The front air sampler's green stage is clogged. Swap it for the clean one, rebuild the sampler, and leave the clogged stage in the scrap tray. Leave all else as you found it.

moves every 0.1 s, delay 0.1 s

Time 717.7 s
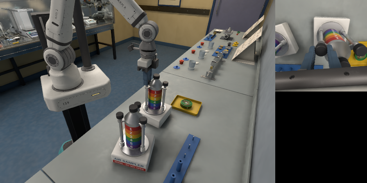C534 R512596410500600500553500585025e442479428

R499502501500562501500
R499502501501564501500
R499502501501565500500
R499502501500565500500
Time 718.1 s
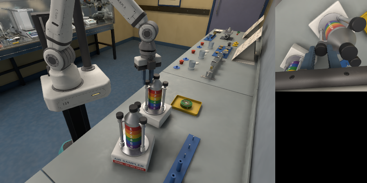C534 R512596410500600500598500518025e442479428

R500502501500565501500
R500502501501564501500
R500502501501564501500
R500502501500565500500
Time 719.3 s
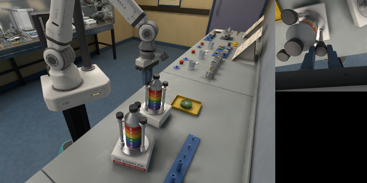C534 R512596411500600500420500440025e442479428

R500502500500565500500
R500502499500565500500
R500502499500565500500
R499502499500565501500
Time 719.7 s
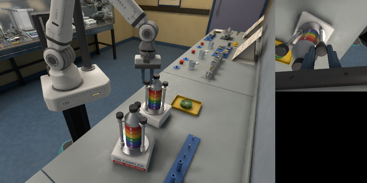C534 R512596411500600500403500525025e442479428

R499502500500565501500
R499502500500565500500
R499502500500564500500
R499502500500560501500
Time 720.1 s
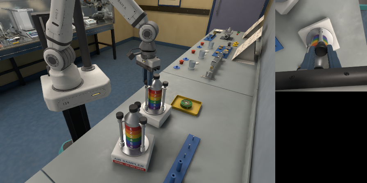C534 R512596410501600500459500591025e442479428

R499501500500540501500
hold
R499501500500504500500
hold
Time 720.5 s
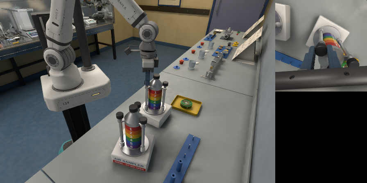C534 R512596410500600500504500600025e442479428

hold
R500500500
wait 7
R500500500500500500515
R500500500500500500505
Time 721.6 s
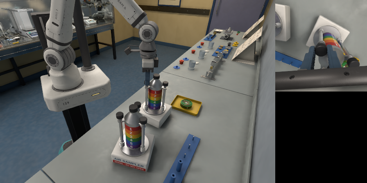C534 R512596410500600500505500600028e442479428

hold
hold
hold
hold
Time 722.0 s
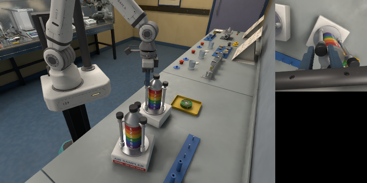C534 R512596410500600500505500600030e442479428

R500499500500494500500
R499495500500473500500
R499491500500450500500
R499491500500438500500
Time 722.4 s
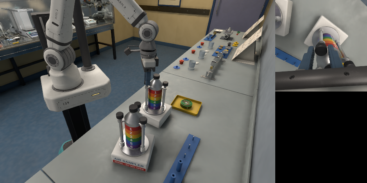C534 R512595410500600500471500596030e441479429

R500493500500436500500
R500496500500436500500
R500498500500436500500
R500500500500435500500
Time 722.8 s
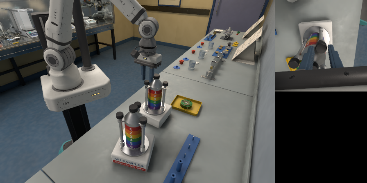C534 R512593410500600500407500537030e440478429

R500500500500435500500
R500500500500436500500
R500500500500436500500
R500500500500436500500
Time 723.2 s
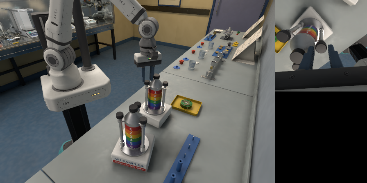C534 R512593410500600500413500450030e440478429

R500500500500436500500
R500500500500436500500
R500500500500435500500
R500500500500435500500
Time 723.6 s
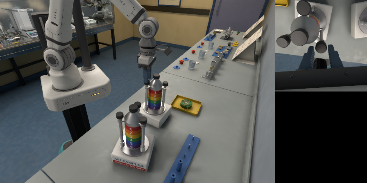C534 R512593410500600500485500401030e440478429

R500500500500436500500
R500500500500436500500
R500500500500436500500
R500500500500435500500
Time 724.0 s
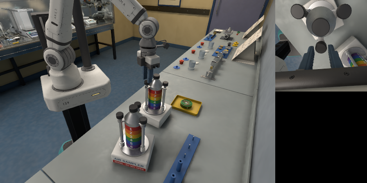C534 R512593410500600500568500427030e440478429

R500500500500436499500
R500500500500436499500
R499500500500436500500
R499502500500435500500
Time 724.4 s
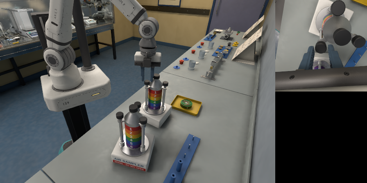C534 R512593410500600500600500508030e440478429

R500505500500435500500
R500508500500436500500
R500509500500442500500
R500506500500463500500
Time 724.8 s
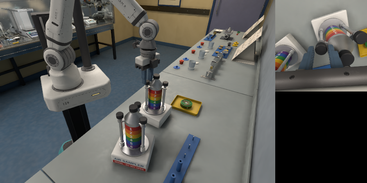C534 R512596410499600500558500582030e442479428

hold
hold
R500500500500500499492
hold
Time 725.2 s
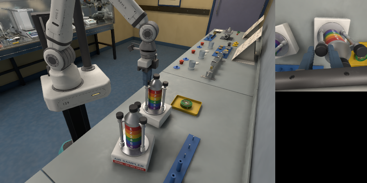C534 R512596410500600500547500588030e442479428

hold
hold
hold
R500499500500516500495
R500499500501540500500
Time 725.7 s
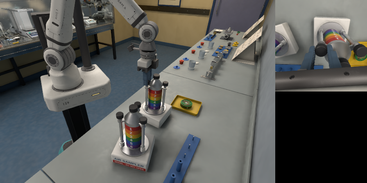C534 R512596410500600500553500585025e442479428

R500499500501558500500
R500499500500563500500
R500499500500564500500
R500500500500565500500
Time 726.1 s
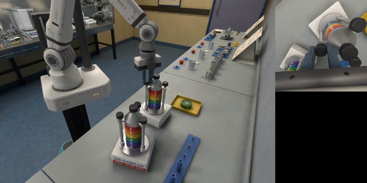C534 R512596410500600500598500518025e442479428

R500499500500565501500
R500499500500564501500
R500499500500564500500
R500500500500565500500
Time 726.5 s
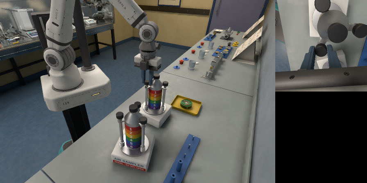C534 R512596410500600500575500434025e442479428

R500500500500565500500
R500500500500564500500
R500500500500564500500
R500499500500565500500
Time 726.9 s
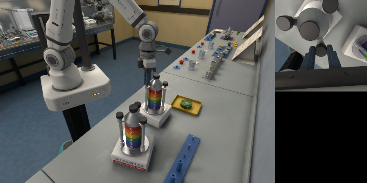C534 R512597410500600500495500400025e442479428

R500499500500565500500
R500500500500564500500
R500500500500564500500
R500500500500564500500
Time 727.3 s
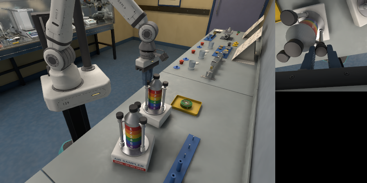C534 R512597410500600500419500442025e442479428

R500500500500565500500
R500500500500565500500
R500500500500564500500
R500500500501564500500
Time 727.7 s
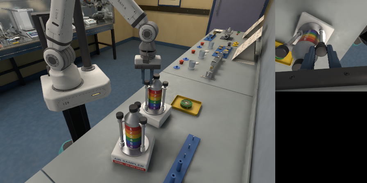C534 R512597410500600499404500527025e442479428

R500500500501565500500
R500500500500565500500
R500500500500564501500
R500500500500564501500
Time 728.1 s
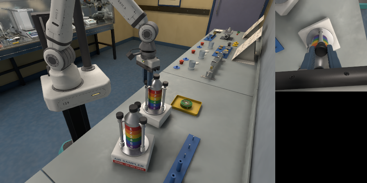C534 R512597410500600500461500592025e442479428

R500500500500549500500
R500499500500525500500
hold
hold
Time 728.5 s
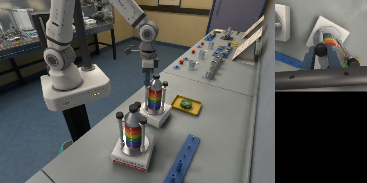C534 R512597410500600500505500600025e442479428

R500499500500500500514
R500499500500500500505
hold
hold
hold
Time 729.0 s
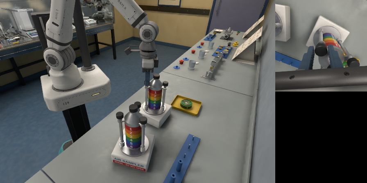C534 R512596410500600500505500600030e442479428

R500498500500484500500
R500494500500460500500
R500491500500442500500
R500491500500437500500
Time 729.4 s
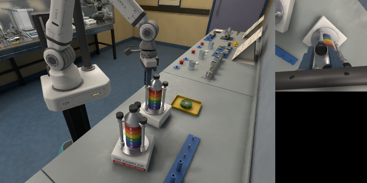C534 R512594410500600500460500592030e441479428

R499494500500436500500
R499498500500436500500
R500500500501436500500
R500500500501435500500
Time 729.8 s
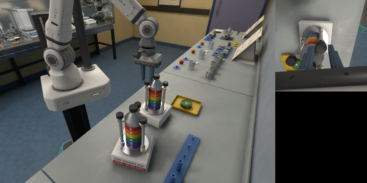C534 R512593410500600500403500526030e440478429

R500500500500435500500
R500500500500436500500
R500500501500436500500
R500500500500436500500
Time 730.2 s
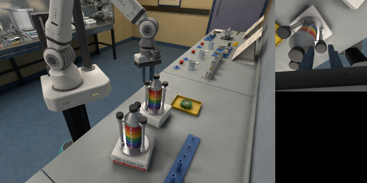C534 R512593410500600500420500441030e440478429

R500500500500436500500
R500499500500436500500
R500500500500435500500
R500500500500435500500
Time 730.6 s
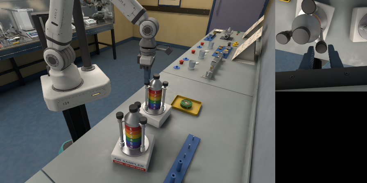C534 R512593410500600500497500400030e440478429

R500500500500436500500
R500500500500436500500
R500500500500436500500
R499500500500436500500
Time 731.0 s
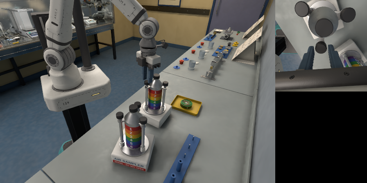C534 R512593410500600500576500435030e440478429

R500499500501436500500
R500499500501435500500
R500501500500435499500
R500505500500436499500
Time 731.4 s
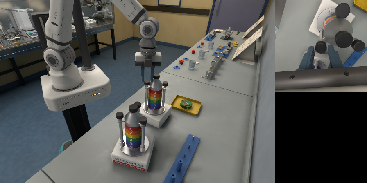C534 R512593410500600500598500519030e440478429

R500507500500436500500
R500509500500436500500
R500507500500451500500
R499504500500475500500
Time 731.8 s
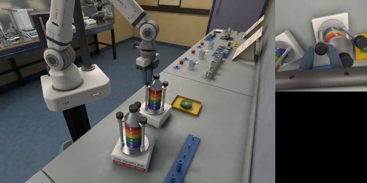C534 R512596410500600500552500585030e442479428

hold
R500500500
hold
R500499500500501499492
hold
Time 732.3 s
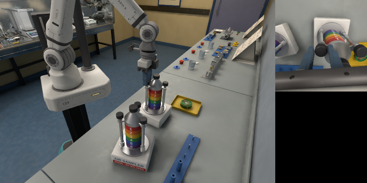C534 R512597410500600500547500588030e442479428

R500500500500500500500
hold
R500500500500505500500
R500500500500527500495
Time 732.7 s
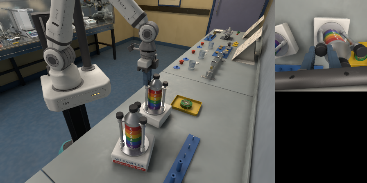C534 R512596410500600500549500587025e442479428

R500500500500550500500
R500500500500562500500
R500500500500564500500
R500500500500564500500
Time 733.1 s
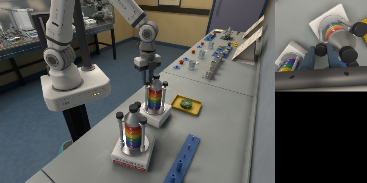C534 R512597410500600500596500529025e442479428

R500500500500565500500
R500500500500565500500
R500500500500565500500
R500500500500564500500
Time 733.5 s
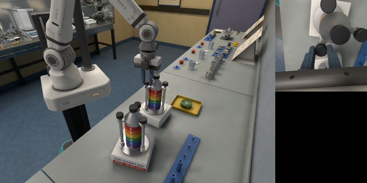C534 R512597410500600500582499443025e442479428

R500500500500564500500
R500500500500564500500
R500500500500565500500
R500500500500565500500
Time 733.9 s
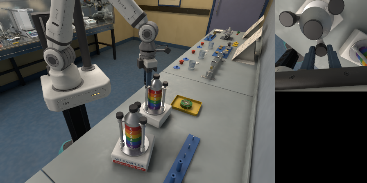C534 R512597410500600499506499400025e442479428

R500500500500564500500
R500500500500564500500
R500500500500564500500
R500500500500565500500
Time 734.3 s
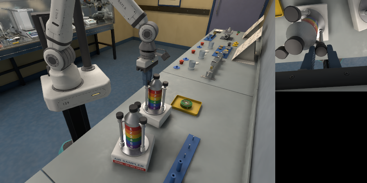C534 R512597410500600499426500433025e442479428

R500500500500565500500
R500500500500565500500
R500500500500564500500
R500500500500564500500
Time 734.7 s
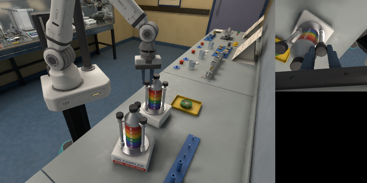C534 R512597410500600500401500516025e442479428

R500500500500564500500
R500500500500565500500
R500500500500565500500
R500500500500564500500
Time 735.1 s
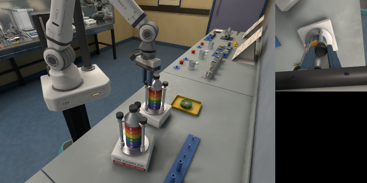C534 R512597410500600500452500587025e442479428

R500500500500558500500
R500500500500537500500
R500500500500515500500
hold
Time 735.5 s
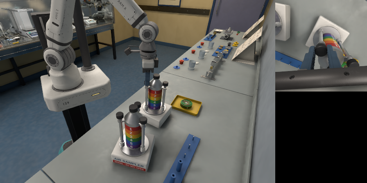C534 R512597410500600500504500600025e442479428

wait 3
R500501500
hold
hold
R500501500500500500514
R500501500500500500505
hold
hold
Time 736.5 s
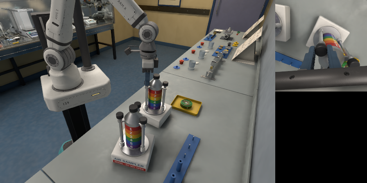C534 R512597410500600500505500600030e442479428

R500499500500494500500
R500495500500473500500
R500492500500450500500
R500491500500438500500
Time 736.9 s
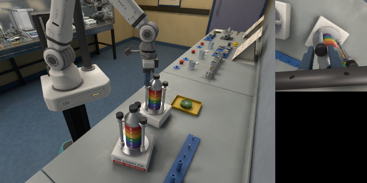C534 R512596410500600500481500598030e442479428

R500493500501436500500
R500496500501436500500
R500498500500436500500
R500499500500436499500
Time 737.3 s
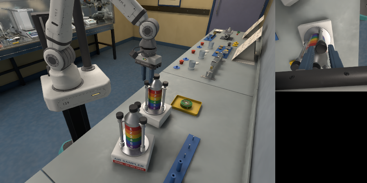C534 R512594410500600500412500547030e441479429

R500500500500435500500
R499500500500435500500
R500500500500436500500
R500500500500436500500
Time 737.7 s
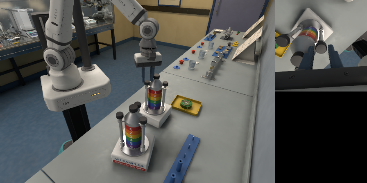C534 R512593410500600500409500460030e440478429

R500500500500436500500
R500500500500436500500
R500500500500436500500
R500500500500435500500
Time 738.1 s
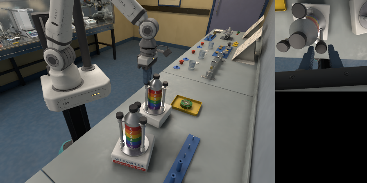C534 R512593410500600500474500403030e440478429

R500500500500435500500
R500500500500436500500
R499500500500436500500
R500500500500436500500
